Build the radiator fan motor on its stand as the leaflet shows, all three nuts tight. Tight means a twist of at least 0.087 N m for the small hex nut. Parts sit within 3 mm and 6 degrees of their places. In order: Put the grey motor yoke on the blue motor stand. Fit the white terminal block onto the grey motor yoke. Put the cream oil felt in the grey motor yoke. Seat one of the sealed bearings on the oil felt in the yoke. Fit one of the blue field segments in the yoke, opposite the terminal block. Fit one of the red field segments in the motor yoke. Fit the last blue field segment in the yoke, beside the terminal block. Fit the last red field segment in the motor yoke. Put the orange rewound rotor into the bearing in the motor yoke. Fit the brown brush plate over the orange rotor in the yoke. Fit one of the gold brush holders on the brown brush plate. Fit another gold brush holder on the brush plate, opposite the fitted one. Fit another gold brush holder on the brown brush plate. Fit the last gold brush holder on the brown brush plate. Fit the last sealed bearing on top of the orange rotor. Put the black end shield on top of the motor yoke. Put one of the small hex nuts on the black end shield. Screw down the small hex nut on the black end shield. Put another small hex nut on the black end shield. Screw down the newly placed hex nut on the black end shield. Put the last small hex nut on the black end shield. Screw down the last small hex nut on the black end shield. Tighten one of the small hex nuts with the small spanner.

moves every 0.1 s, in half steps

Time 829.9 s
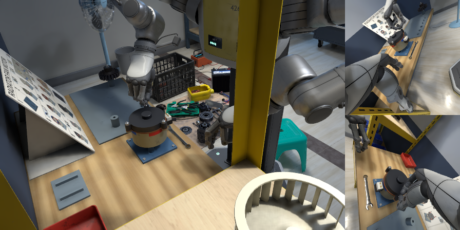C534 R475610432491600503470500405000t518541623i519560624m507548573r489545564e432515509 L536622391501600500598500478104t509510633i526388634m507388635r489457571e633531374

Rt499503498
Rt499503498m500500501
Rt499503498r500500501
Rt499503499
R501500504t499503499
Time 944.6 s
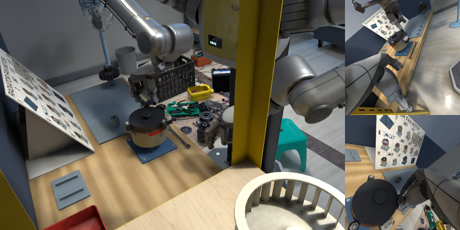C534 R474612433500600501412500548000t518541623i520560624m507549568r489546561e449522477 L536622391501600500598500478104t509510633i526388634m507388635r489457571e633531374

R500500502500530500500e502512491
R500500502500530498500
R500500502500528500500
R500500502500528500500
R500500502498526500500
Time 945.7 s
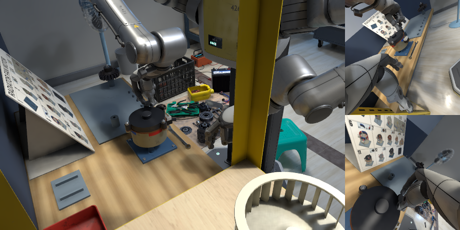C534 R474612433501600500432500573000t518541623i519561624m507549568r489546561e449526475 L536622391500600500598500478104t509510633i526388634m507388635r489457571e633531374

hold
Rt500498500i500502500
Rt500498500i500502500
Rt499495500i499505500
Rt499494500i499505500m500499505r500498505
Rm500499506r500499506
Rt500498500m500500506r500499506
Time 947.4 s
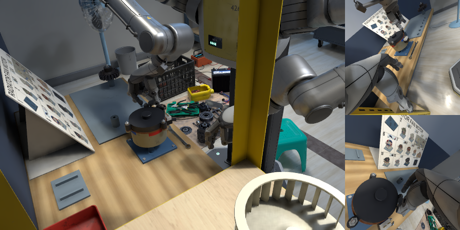C534 R474612433501600500407500536007t517534623i519568624m507547580r489544571e448522478 L536622391501600500598500478104t509510633i526388634m507388635r489457571e633531374

R501496504500466500500
R500498502500466500500
R499498502500466500500
R499498502500466500500e494488516
R499498502500466500500e494486516
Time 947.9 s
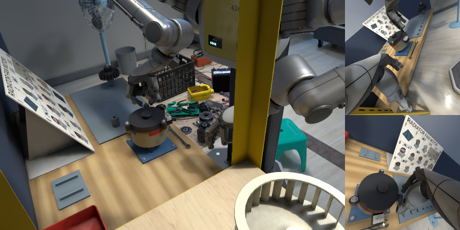C534 R474612433500600501400500504007t517534623i519568624m507547580r489544571e446519482 L536622391501600500598500478104t509510633i526388634m507388635r489457571e633531374

R499498504500466500500
R499498504498466500500
R499498504498466499500
R500498502500466498500
R500498502500466500500
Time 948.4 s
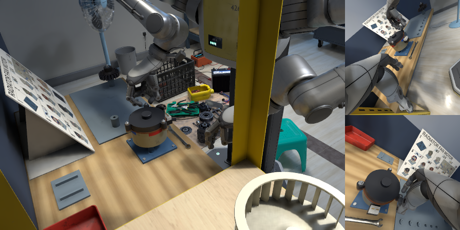C534 R474612433501600501404501471007t517534623i519568624m507547580r489544571e443516488 L535622391501600500598500478104t509510633i526388634m507388635r489457571e633531374

R500498502500466500500
R499498502500464500500
R499498504498466500500
R499498504498466499500
R500498502500466498500
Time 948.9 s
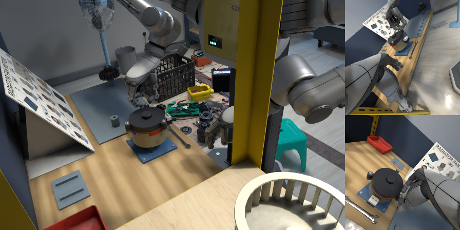C534 R474612432500600501419501441007t517534623i519568624m507547580r489544571e438516496 L536622391500600500598500478104t509510633i526388634m507388635r489457571e633531374

R500500502500468500500
R500500502498468500500
R501498504498468500500
R501498504500468498500e487498530
R499498502500470498500e487500530
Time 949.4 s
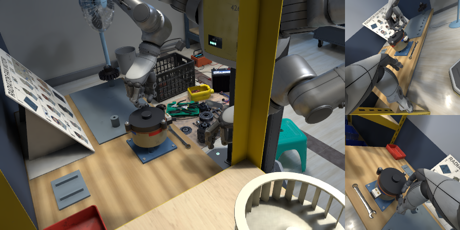C534 R474612432500600501442501419007t517534623i519568624m507547580r489544571e434516503 L536622391500600500598500478104t509510633i526388634m507388635r489457571e633531374

R500500502500470500500
R500500502500470500500
R500498502500472498500
R499498504500474498500
R501498504498478499500
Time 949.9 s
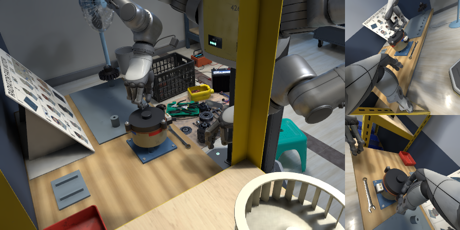C534 R475612432499600501466501406007t517534623i519567624m507547580r489544571e431516510 L535622391500600500598500478104t509510633i526388634m507388635r489457571e633531374

hold
hold
Rt501502500i500498500
Rt501505500i500495500
Rt501505500i500495500
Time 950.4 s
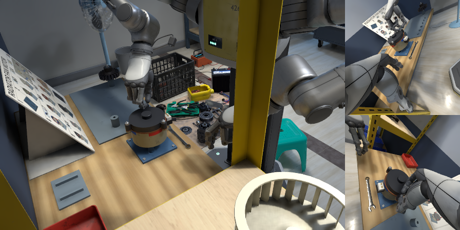C534 R475612432500600500470500404003t517537623i519564624m507547580r489544571e430517512 L536622391501600500598500478104t509510633i526388634m507388635r489457571e633531374

Rt501506500i501495500
Rt501506500i501495500
Rt501505500i501495500
Rt500502499i500499499
Rt500504498i500496497m500500499r500500499
Rt501505497m500500496r500500497
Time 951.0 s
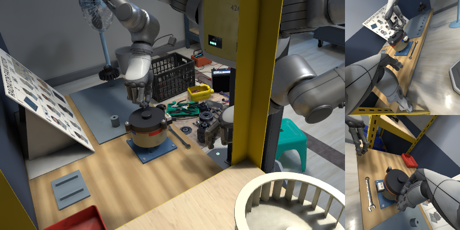C534 R475612432500600500470500405000t518541623i519561624m507547579r489544571e430517512 L536622391501600500598500478104t509510633i526388634m507388635r489457571e633531374

Rt501507497i501494497
Rm500500497r500500497
Rt501506498m500500497r500500497
Rt500504499i500496499m500500497r500500497
Rm500500497r500501497
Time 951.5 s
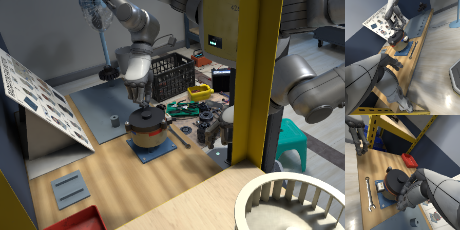C534 R475612432500600500470500405000t518541623i519561624m507547573r489544566e430517512 L536622391501600500598500478104t509510633i526388634m507388635r489457571e633531374

R499500502500510500500
R499500504500522500500
R501500504500528500500
R500500502500528500500
R500500502500528500500t500505498i501495497e517494469
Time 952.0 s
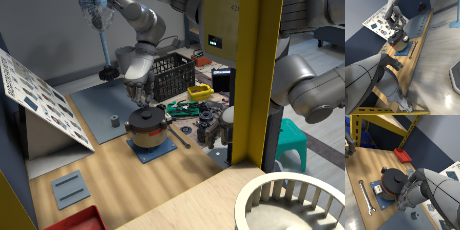C534 R474612432500600500451501413000t518541623i519561624m507547572r489545564e432517508 L536622391501600500598500478104t509510633i526388634m507388635r489457571e633531374

R501500504500530502500t500506498r500501499e518494467
R501500504500532502500t500506498m500501499e516500465
R500500502500532500500t500506498i501494497m500501498r500501498e515500467
R500500502500532500500t500506498i501493497m500501497
R500500502500532500500t500507498r500501498
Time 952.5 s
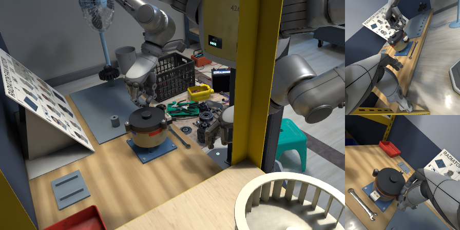C534 R474612432500600501427501432000t518541623i519561624m507548570r489546562e436516499 L536622391501600500598500478104t509510633i526388634m507388635r489457571e633531374

R500500502500534500500t500507498m500500498r500501498
R500500502500534500500t500507498
R500500502500534500500t500507497
R501500504500534500500
R501500504500534500500
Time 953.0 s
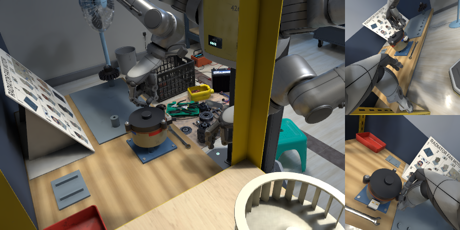C534 R474612433501600500409501459000t518541623i519561624m507548568r489547560e441516492 L536622391501600500598500478104t509510633i526388634m507388635r489457571e633531374

R501500504500534500500t500506498i501494497
R500500502500536500500t500506498
R500500502500536500500t500506498
R500500502500534500500t500506498
R500500502500534500500t500506498
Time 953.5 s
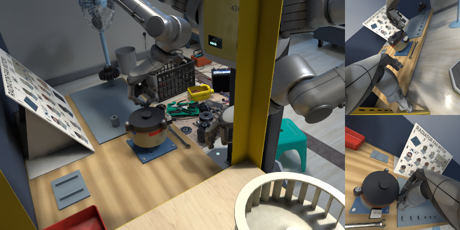C534 R474612433501600500400501492000t518541623i519561624m507548568r489547560e444519485 L536622391501600500598500478104t509510633i526388634m507388635r489457571e633531374

R500500502500534500500t500506497
R499500502500534500500t500507497e513506478
R499500504500534500500t500507497e514506480
R501498504500534500500t500507498
R500498502500534500500t500507498
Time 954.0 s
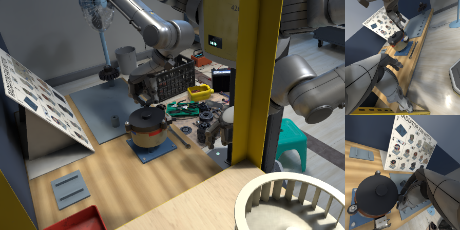C534 R474612433501600500403501525000t518541623i519561624m507548568r489547560e447520480 L536622391501600500598500478104t509510633i526388634m507388635r489457571e633531374

R500500502500534500500t500507498
R500500502500532500500t500507497
R500500502500532500500t500507497
R499500502500530500500t500506497m500501499
R499500502500530500500t500506497
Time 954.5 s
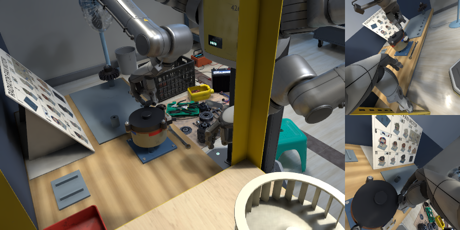C534 R474612433501600500415501553000t518541623i519560624m507549568r489547560e448524477 L536622391500600500598500478104t509510633i526388634m507388635r489457571e633531374

R499500502500530500500t499507497
R500500502500528500500t499507498
R500500502500528500500t499507498e508500492
R499500502500526500500t499507498e515488492
R499500502500516500500t499507498e511490495
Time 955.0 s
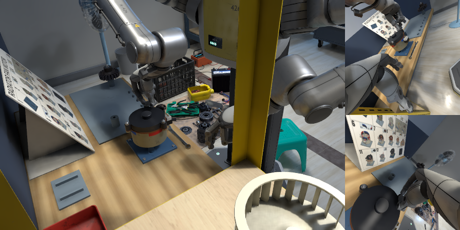C534 R474612433501600500432500573000t518541623i519561624m507549567r489547560e450524475 L536622391501600500598500478104t509510633i526388634m507388635r489457571e633531374

Rt499507497
R499500502t499507497
Rt499507497
Rt500505498i501495497
Rt500502499i501498499
Rt500499500i500501500
hold
Rt500499500
Rt500498500i500502500
Rt499497500i499503500
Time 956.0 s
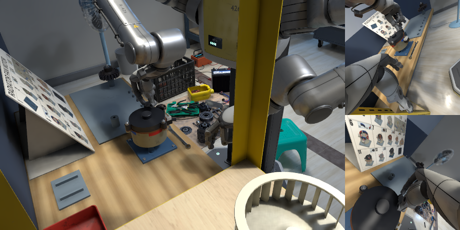C534 R474612433501600500432500573000t518539623i519562624m507549567r489547560e450523475 L536622391501600500598500478104t509510633i526388634m507388635r489457571e633531374

Rt499493500i499506500m500499503r500499503
Rt499495500m500498507r500498506
Rm500498508r500497507
R501498504498498500500m499499508r500498507
R501498504498490500500m499500506
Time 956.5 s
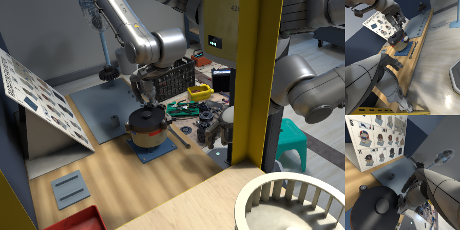C534 R474612433501600500431501572007t517534623i518568624m507547577r489543569e450523475 L535622391501600500598500478104t509510633i526388634m507388635r489457571e633531374

R501498504500480500500m500500502r500500503
R501498504500474500500m500500502
R499498504500472500500r500500501
R499498502500470500500
R500498502500470500500
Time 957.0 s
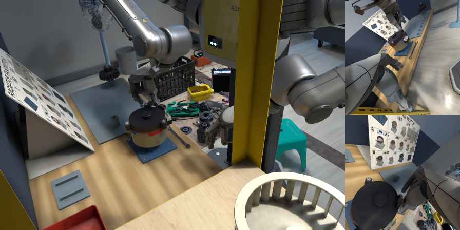C534 R474612433501600501415500552007t517534623i518568624m507546579r489544571e450521476 L536622391501600500598500478104t509510633i526388634m507388635r489457571e633531374

R501498504500470500500m500501501
R499498504500468500500
R499498504498468500500
R501498504498468500500
R501498504500466500500
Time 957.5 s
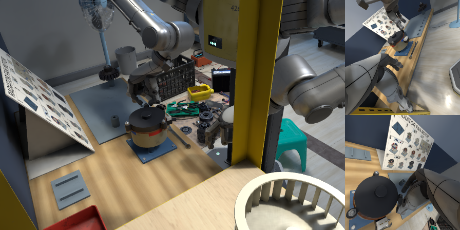C534 R474612433501600501403500524008t517534623i518568624m507547580r489543571e450518479 L536622391501600500598500478104t509510633i526388634m507388635r489457571e633531374

R500498502500466500500
R500500502500466500500
R499500504500466500500
R499498504500466500500e492488518
R499498502500466500500e492488518
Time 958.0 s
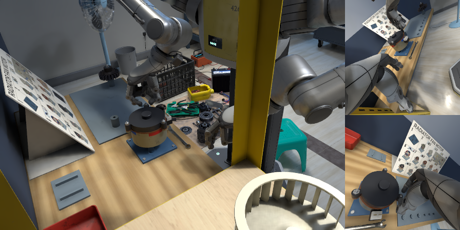C534 R474612433500600501400500490008t517534623i518568624m507547580r489543571e448515483 L535622391501600500598500478104t509510633i526388634m507388635r489457571e633531374

R500498502498466500500e488492519
R500498502498466499500e485494522
R499498504500466498500
R499498504500466500500
R501498504500464500500
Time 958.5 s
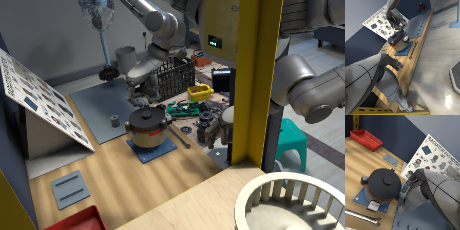C534 R474612433500600501409501458008t517534623i518568624m507547580r489544571e444513489 L535622391501600500598500478104t509510633i526388634m507388635r489457571e633531374

R500498502500464500500
R499498502498466500500
R499498502498468500500
R499498502500468498500
R501500504500466498500
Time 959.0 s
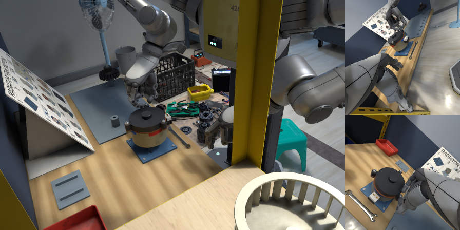C534 R474612432500600501427501431008t517534623i518568624m507547580r489544571e439513497 L536622391500600500598500478104t509510633i526388634m507388635r489457571e633531374

R501500504498468500500
R499498502500468500500
R499498502500470498500e484500529
R500498502498470499500e486500528
R502498501500470500500
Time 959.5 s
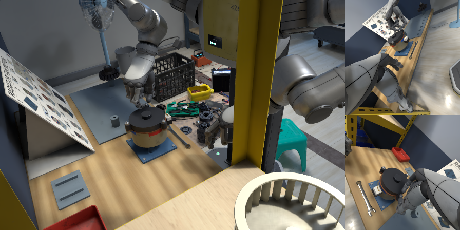C534 R474612432499600501451501413008t517534623i518568624m507547580r489543571e435513505 L536622391501600500598500478104t509510633i526388634m507388635r489457571e633531374

R501500504500472500500
R500500502500472498500
R500498502500474498500
R500498502498484499500
hold
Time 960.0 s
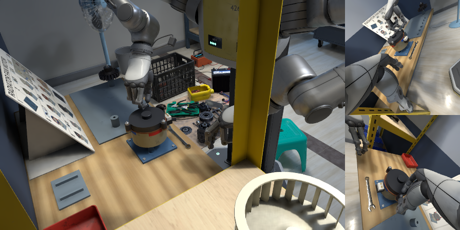C534 R475612432500600500471500404008t517534623i518568624m507547580r489543571e432514511 L535622391501600500598500478104t509510633i526388634m507388635r489457571e633531374

R501500504500500500500
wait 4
R500498502
hold
hold
Rt501504500i501497500
Rt501506500i501494500
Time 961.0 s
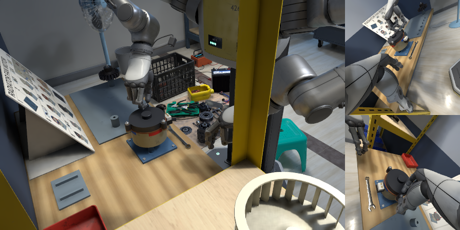C534 R475612432499600501470501404007t517534623i518567624m507547580r489543571e432514511 L536622391501600500598500478104t509510633i526388634m507388635r489457571e633531374

R499500502
Rt501506500i500494500
Rt501506500i500494500
Rt501506500i500495500
Rt500503499i500498499
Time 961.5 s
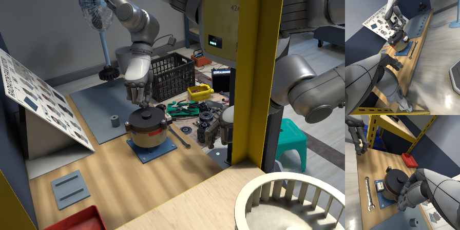C534 R474612432499600501470501405000t518541623i519560625m507547580r489543571e432514511 L536622391500600500598500478104t509510633i526388634m507388635r489457571e633531374

Rt501507497i501494497m500500498r500500498
Rt501509497i502492496m500500496r500500497
Rt501509497r500500497
Rt501509497m500500497r500500497
Rt501508497m500500497r500500497
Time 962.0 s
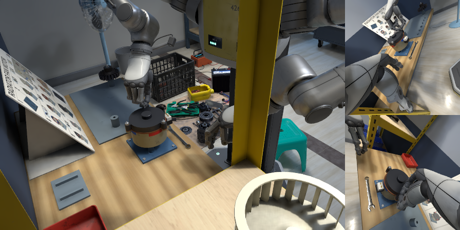C534 R474612432499600501470501405000t518542623i520559625m507547576r489544568e432514511 L535622391501600500598500478104t509510633i526388634m507388635r489457571e633531374

Rt501508497m500500497r500500497
R501500504500504500500
R501500504500514500500t501508497m500500497r500501497
R500500502500524500500
R500500502500528500500t501508497m500500497r500501497
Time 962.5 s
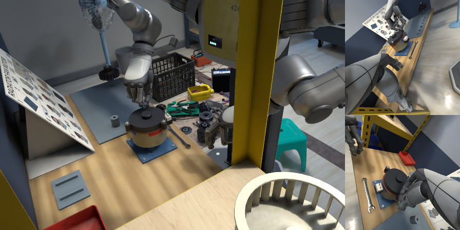C534 R474612432500600501461501408000t518542623i520559625m507548572r489544563e433514509 L536622391501600500598500478104t509510633i526388634m507388635r489457571e633531374

R501500504500530500500t501508497m500500497r500501498
R501502504500530500500
R501502504500530500500m500501498r500501499e516496467
R501502504500532500500
R501502504500532502500
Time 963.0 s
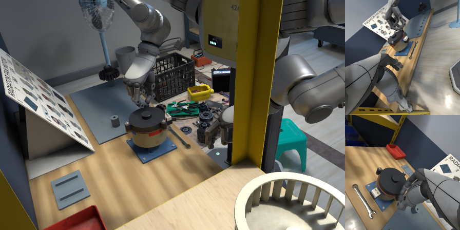C534 R474612432501600501436501423000t518542623i520559625m507548568r489546561e437513502 L536622391500600500598500478104t509510633i526388634m507388635r489457571e633531374

R501502504500532502500
R501502504500534500500
R500502502500534500500
R500500502500534500500
R500500502500536500500
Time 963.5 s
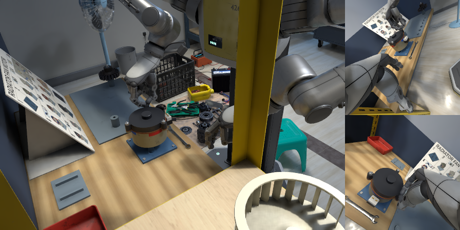C534 R474612433501600501416501446000t518542623i520559625m507549568r489546561e441513494 L536622391501600500598500478104t509510633i526388634m507388635r489457571e633531374

R500502502500536500500
R500502502500534502500
R500502502500534502500
R500500502500536500500
R500500502500536500500e516506475
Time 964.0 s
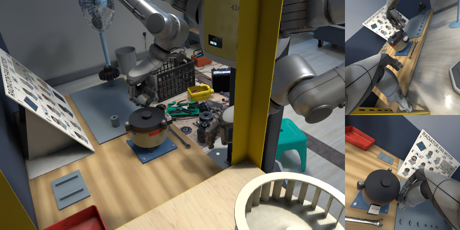C534 R474612433500600501403501477000t518542623i520559625m507549568r489546561e445515486 L536622391501600500598500478104t509510633i526388634m507388635r489457571e633531374

R500500502500536500500e517506477
R500500502500536500500
R500500502500536500500
R500500502500534500500
R500502502500534500500
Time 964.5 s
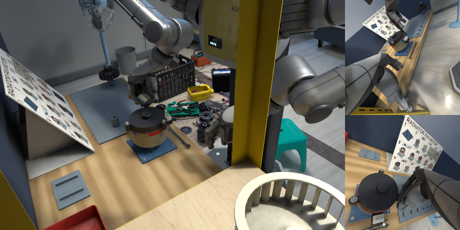C534 R474612433501600501401501511000t518542623i520559625m507549568r489546561e448517481 L536622391501600500598500478104t509510633i526388634m507388635r489457571e633531374

R500502502500534500500
R500500502500534500500
R500500502500534500500
R500500502500534500500
R500500502500532500500
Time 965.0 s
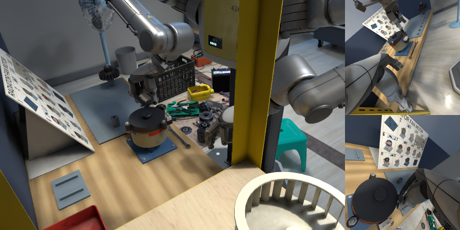C534 R474612433501600500409501542000t518542624i520559625m507549568r489546561e450520478 L536622391501600500598500478104t509510633i526388634m507388635r489457571e633531374

R500500502500532500500
R500500502500530500500
R500502502500530500500
R500502502500528500500
R498502500500528500500
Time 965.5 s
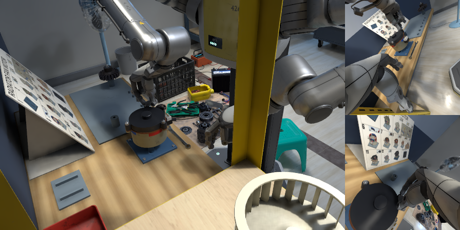C534 R474612433501600501425500566000t518541624i520559625m507549568r489546561e450523475 L536622391500600500598500478104t509510633i526388634m507388635r489457571e633531374

R498502500498524500500
hold
R499502502500502498500
hold
hold
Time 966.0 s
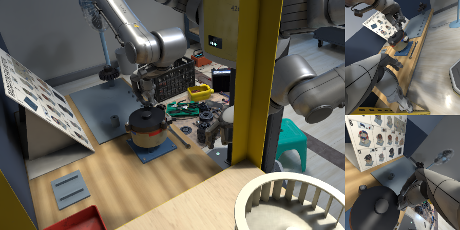C534 R474612433501600500432501573000t518541624i520559625m507549568r489546561e449525475 L536622391501600500598500478104t509510633i526388634m507388635r489457571e633531374

R500498502
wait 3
Rt501507497i500494497
Rt500502499i500498499
Rt500499500i500501500
hold
Rt500498500i501501500
R499500504i500502500
Rt500496500i500504500
Rt499494499i499506499m500499504r500499503
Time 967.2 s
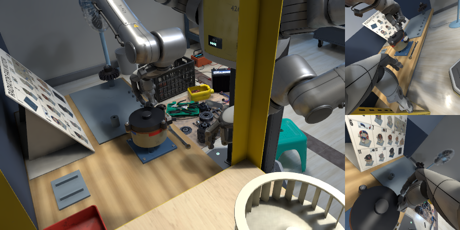C534 R474612433501600500432501573002t517538624i520563625m507548568r489546561e449525475 L536622391501600500598500478104t509510633i526388634m507388635r489457571e633531374

Rt499493499i499507499m500500506r500499506
Rt499496499m500500506r500499506
R500498502i499502500m500500506r500499506
Rm500499505r500499505
Rm500499505
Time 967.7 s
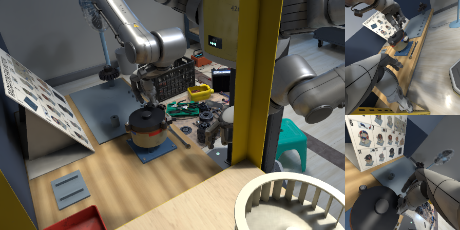C534 R474612433501600500432501573009t517533623i518569624m507547578r489544570e449525475 L536622391501600500598500478104t509510633i526388634m507388635r489457571e633531374

Rm500500502
R500500502m500500502
hold
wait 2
R501500504500488500500
R501500504500476500500
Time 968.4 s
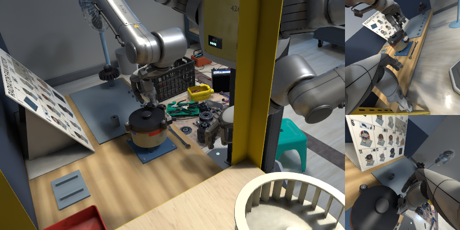C534 R474612433501600500429501571009t517533623i518569624m507547580r489544571e450525475 L535622391501600500598500478104t509510633i526388634m507388635r489457571e633531374

R499500504498470500500
R499498504498468500500
R499496504500466500500
R499498504500464500500
R499498504500464500500
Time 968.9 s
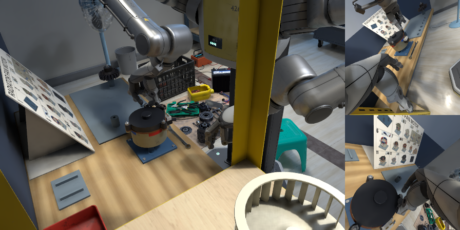C534 R474612433501600500411501545009t517533623i518568624m507547580r489544571e449522477 L536622391501600500598500478104t509510633i526388634m507388635r489457571e633531374

R501498504500464500500
R500498502500464500500
R499498502498466500500
R499498502498466500500
R499498502500468500500
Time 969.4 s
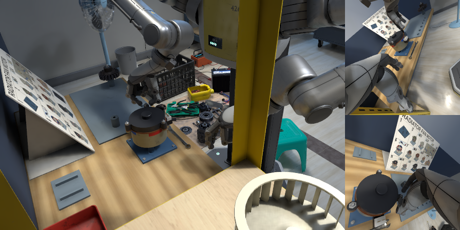C534 R474612433501600501401501513009t517533623i518568624m507547580r489544571e447519481 L536622391501600500598500478104t509510633i526388634m507388635r489457571e633531374

R500498502500470500500
R501498504498472500500
R501498504498484500500
R501498504500494500500
hold
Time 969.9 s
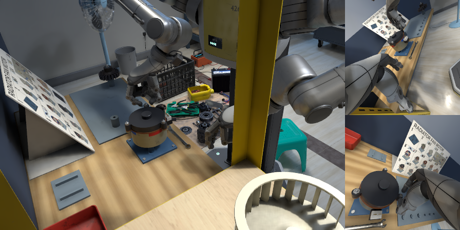C534 R474612433501600501400501493009t517533623i518568624m507547580r489544571e446517484 L536622391501600500598500478104t509510633i526388634m507388635r489457571e633531374

hold
Rt500502500i500498500
Rt501506500i500495500
R499498502i500495500
Rt501506500i501494500
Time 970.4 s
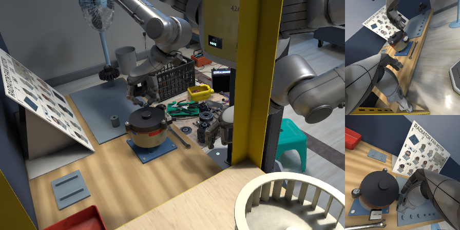C534 R474612433501600501400501493002t518538623i518564624m507547580r489544571e446517484 L536622391501600500598500478104t509510633i526388634m507388635r489457571e633531374

Rt501506500i501494500
Rt501506500i501494500
Rt500501500i500494500
Rt500503498i500497498m500500499
Rt501506497i501495496m500500497r500500498
Rt501507497m500500496r500500497
